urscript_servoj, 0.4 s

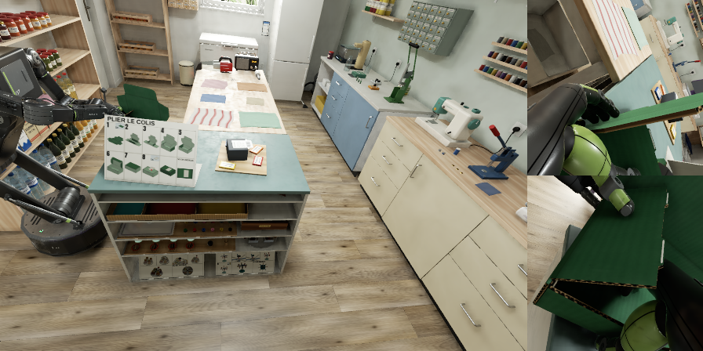R joints 84 25 -105 79 94 -38 -11, 540 -24 878, -2 -4 -100, 46 89 -4, 65, tips 13 14 124, 22 99 123, 5 90 124, -14 115 118, -32 109 99. L joints 5 20 -26 112 -10 -33 136, 534 89 949, 63 -77 0, -73 -60 34, 68, tips 16 -4 125, 21 -86 125, 4 -89 125, -12 -94 122, -28 -92 108. Torso joints 442. Base. Camera 1001 -1382 1701, 21 75 -63, 98 -17 12
servoj([1.4718, 0.4359, -1.8264, 1.3859, 1.6482, -0.6620, -0.1954]) # right
rq_move(82) # right
set_thumb([0.013, 0.014, 0.124]) # right
set_index([0.022, 0.099, 0.123]) # right
set_middle([0.005, 0.090, 0.124]) # right
set_ring([-0.014, 0.115, 0.118]) # right
set_little([-0.032, 0.109, 0.099]) # right
servoj([0.0916, 0.3510, -0.4525, 1.9630, -0.1705, -0.5841, 2.3761]) # left
rq_move(73) # left
set_thumb([0.016, -0.004, 0.125]) # left
set_index([0.021, -0.086, 0.125]) # left
set_middle([0.004, -0.089, 0.125]) # left
set_ring([-0.012, -0.094, 0.122]) # left
set_little([-0.028, -0.092, 0.108]) # left
set_torso([0.442])
set_base([0.000, 0.000, 0.0000])

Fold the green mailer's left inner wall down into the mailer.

servoj([1.4684, 0.4389, -1.8281, 1.3893, 1.6444, -0.6591, -0.1947]) # right
rq_move(58) # right
set_thumb([0.014, 0.016, 0.125]) # right
set_index([0.019, 0.101, 0.125]) # right
set_middle([0.002, 0.109, 0.122]) # right
set_ring([-0.016, 0.132, 0.109]) # right
set_little([-0.036, 0.119, 0.090]) # right
servoj([0.0969, 0.3449, -0.4564, 1.9581, -0.1692, -0.5879, 2.3761]) # left
rq_move(85) # left
set_thumb([0.016, -0.008, 0.125]) # left
set_middle([0.004, -0.087, 0.125]) # left
set_ring([-0.012, -0.093, 0.122]) # left
set_little([-0.029, -0.096, 0.106]) # left
